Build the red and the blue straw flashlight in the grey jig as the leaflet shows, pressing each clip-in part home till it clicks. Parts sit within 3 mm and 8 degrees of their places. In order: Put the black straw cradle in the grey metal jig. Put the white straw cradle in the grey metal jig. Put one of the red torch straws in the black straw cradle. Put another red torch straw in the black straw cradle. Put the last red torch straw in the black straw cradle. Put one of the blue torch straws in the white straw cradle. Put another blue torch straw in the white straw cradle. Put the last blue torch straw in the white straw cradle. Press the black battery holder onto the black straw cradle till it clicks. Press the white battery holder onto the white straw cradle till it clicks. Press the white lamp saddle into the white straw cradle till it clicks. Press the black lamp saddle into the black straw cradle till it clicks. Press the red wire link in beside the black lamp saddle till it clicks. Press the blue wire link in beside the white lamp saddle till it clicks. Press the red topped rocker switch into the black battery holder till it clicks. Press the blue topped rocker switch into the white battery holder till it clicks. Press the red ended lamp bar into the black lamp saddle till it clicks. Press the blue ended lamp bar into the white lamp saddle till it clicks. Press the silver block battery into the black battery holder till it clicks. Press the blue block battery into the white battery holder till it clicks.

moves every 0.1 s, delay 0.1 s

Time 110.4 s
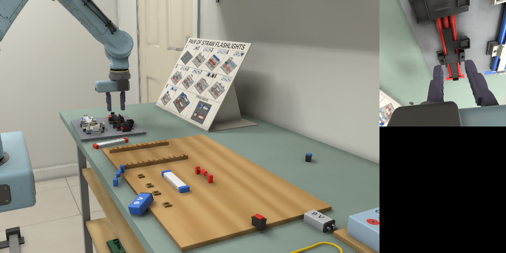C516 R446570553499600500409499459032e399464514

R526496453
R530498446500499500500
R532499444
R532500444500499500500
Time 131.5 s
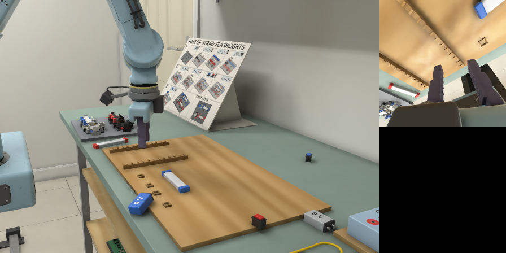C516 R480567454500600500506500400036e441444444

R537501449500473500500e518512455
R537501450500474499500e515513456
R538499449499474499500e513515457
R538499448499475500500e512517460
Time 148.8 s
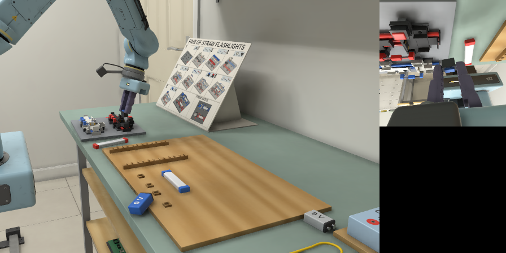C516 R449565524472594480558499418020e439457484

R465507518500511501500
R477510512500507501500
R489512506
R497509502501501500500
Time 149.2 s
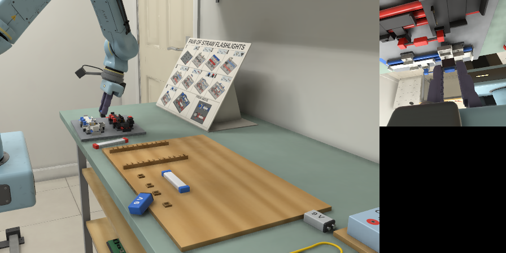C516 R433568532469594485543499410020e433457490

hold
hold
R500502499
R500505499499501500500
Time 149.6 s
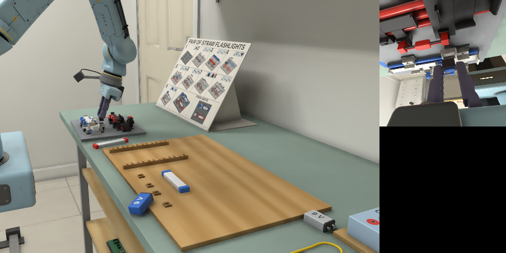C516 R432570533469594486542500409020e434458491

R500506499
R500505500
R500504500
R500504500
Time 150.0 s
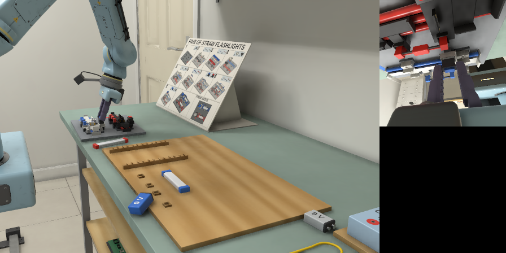C516 R432572532469594485541499409020e434459492

R500504500
R499505500
R499505500
R499505500
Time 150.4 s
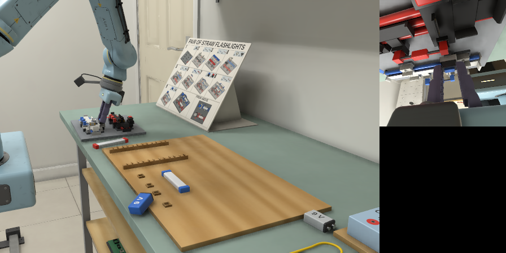C516 R432574532469594485541499409020e435460493

hold
R499506500501500500500
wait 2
R499503500
R499501501501500500514
R499501501501500500506
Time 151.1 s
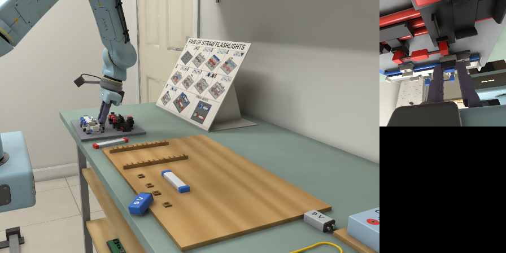C516 R432574532469594485541499409021e435460493

hold
R500499500500500500500
R500499500
R500498501
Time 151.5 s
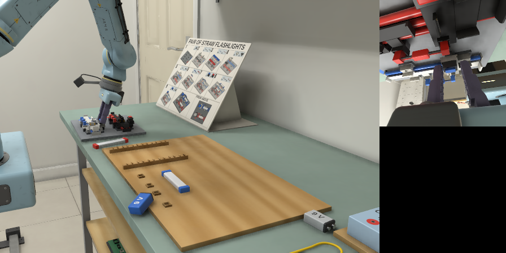C516 R432574532469594486541499409026e435460493

R500496501
R500490501
R500485499
R505485490501498498500
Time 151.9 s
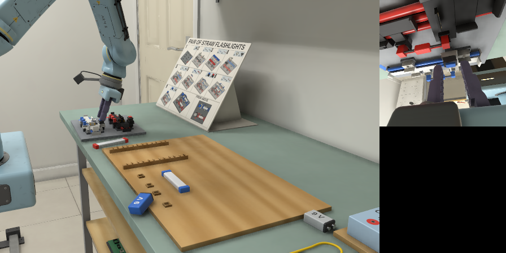C516 R432570533469594486541500409026e433458491

R511488479503495495508
R519493465505491490500
R525498456507488487500
R526503455508488486500
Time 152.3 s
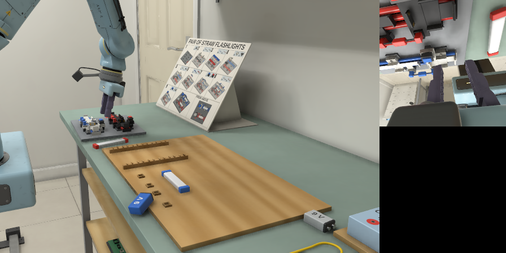C516 R440567519483598490552500414034e430449482

R524508460508489487500
R517515472507492491500
R511519483505494494500
R506518492
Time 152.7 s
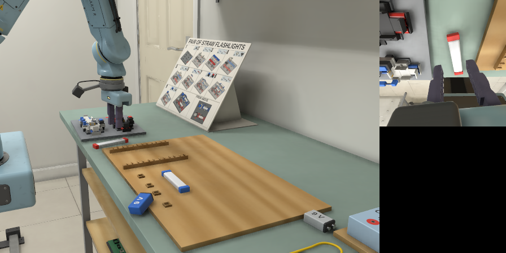C516 R447571507497600499562501421034e430446476

R502512499501498498500
R501507501
hold
hold
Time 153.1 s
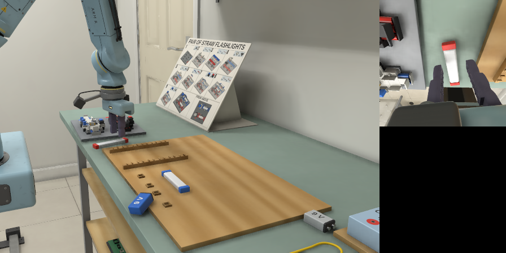C516 R448576506500600500564500423034e432449479

hold
R500503500499501500495
R501507500499502500500
R501508500500502500500
R500508500
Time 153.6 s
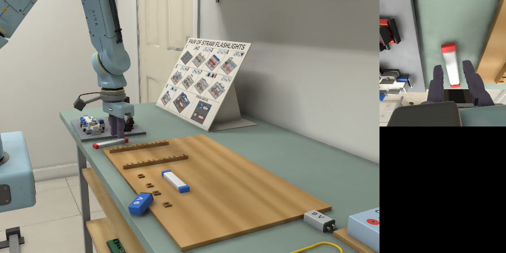C516 R448578506500600499563500422029e433450481

R500507500500501500500
R501507499
R501506498
R501505498
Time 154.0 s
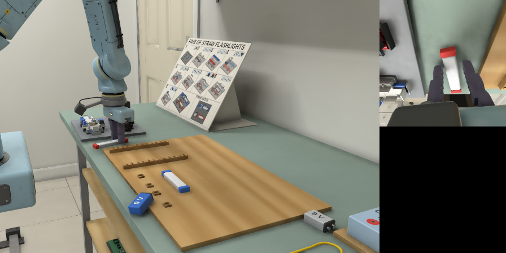C516 R449581505500600499562500421029e435453483

hold
R501501499
R500500500500500500471
R500500500
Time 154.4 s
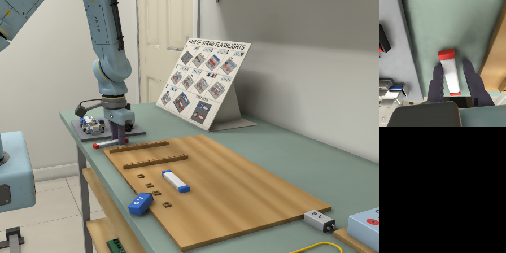C516 R449582505500600499562500421026e435453483

hold
hold
hold
hold
R500493500
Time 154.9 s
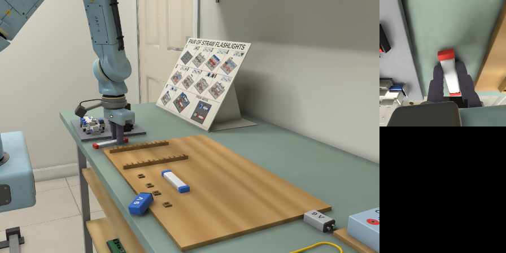C516 R449582505500600499562500421019e435453483

R500486500500499500500
R499479504500495500500
R497475512500489500500
R494474528500479500500
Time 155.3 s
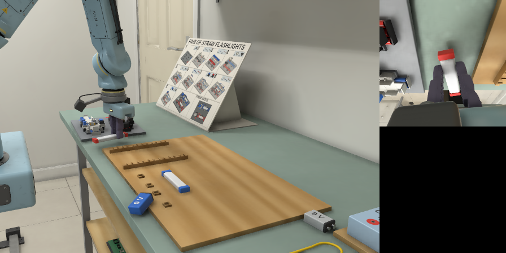C516 R449575506500600499566500425019e431448478

R490478543500469500500
R488487552500461500500
R486494557500456500500
R485499558500456501500
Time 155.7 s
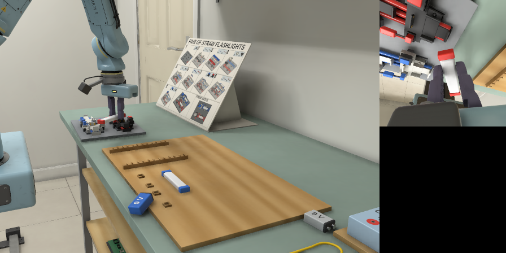C516 R445567522500600499590499457019e430448480

R485501557500457501500e511522523
R486502550501463500500e509522522
R488503543501471500500
R491505534501480500500
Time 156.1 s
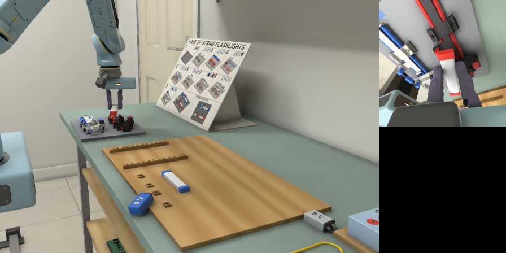C516 R439567546500600499598500518019e433457490

R495507526500487500500
R497509516500492500500
R499510507
R500507501501499500500
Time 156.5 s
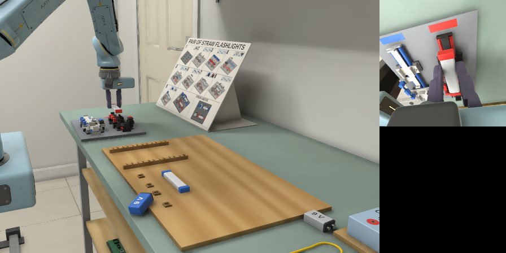C516 R436570557500600499592500540019e434464497

hold
hold
hold
R500502500499500500500
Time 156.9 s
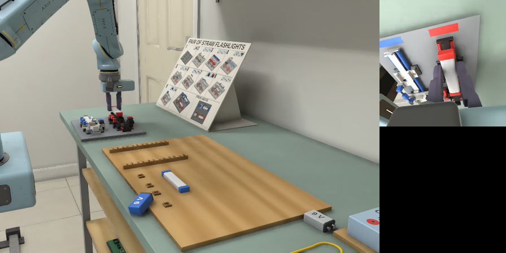C516 R436572558500600500591500541019e435465498

R500504500
R500506500
R501505500500501499500
R500505500
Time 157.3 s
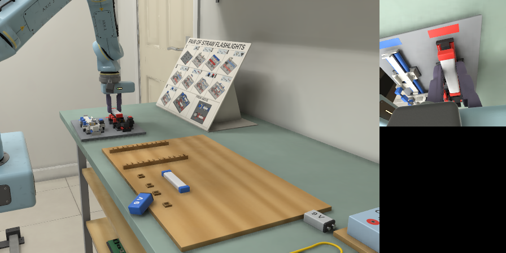C516 R436574558500600499591500541019e435466499

R500505500
R500505499
R500504499
R500504500
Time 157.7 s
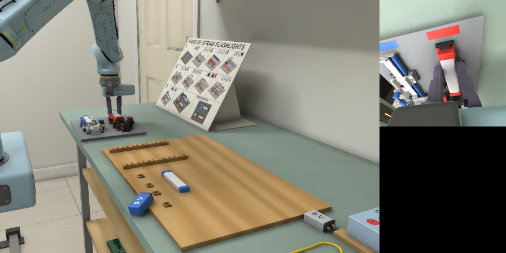C516 R436576558501600499591500541019e435467500

R500505500
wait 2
R500502500
R500501500500500501515
R500500500500500500505
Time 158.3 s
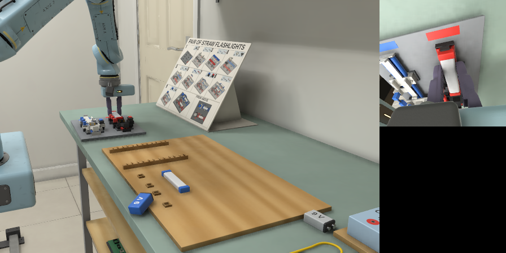C516 R436576558501600499591500541020e435467500

hold
hold
hold
hold
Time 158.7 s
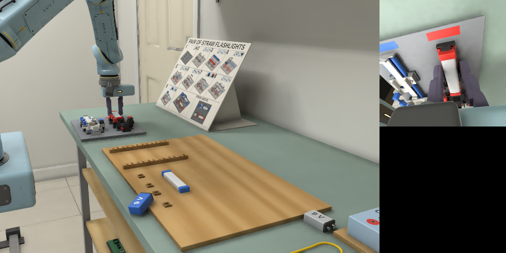C516 R436576558501600499591499541025e435467500

hold
R499498500
R499496500
R498490500
R500485498
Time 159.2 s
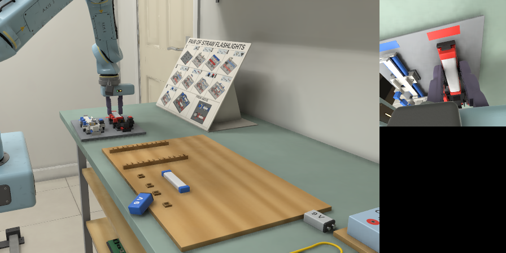C516 R435575558501600499591499541025e434466499

R504483490
R510485479
R516490463500499501500
R522493449
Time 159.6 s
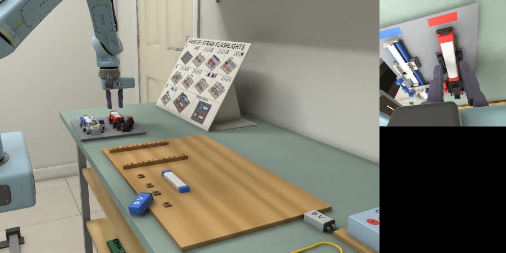C516 R437569553501600499591499540025e434461494

R525496441
R525498440
R525499439
R524499440500499500510
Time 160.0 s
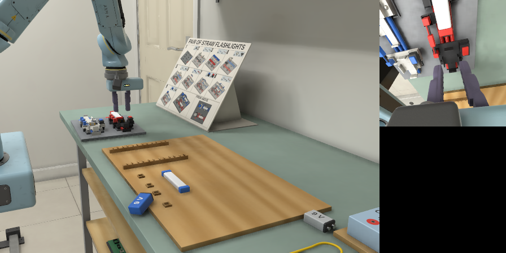C516 R447567530500600500591500541025e438453478

R524499440
R525500439
R526500440500499500500
R527499441
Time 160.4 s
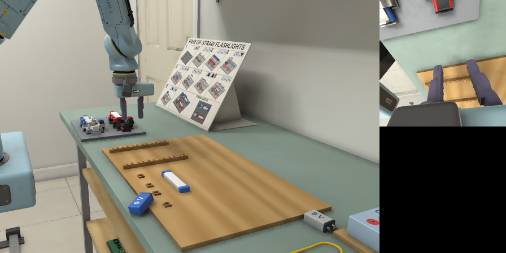C516 R460566500500600500591500542035e442447456

R527499443e508498457
R527500442
R526501441500499500500
R525500440
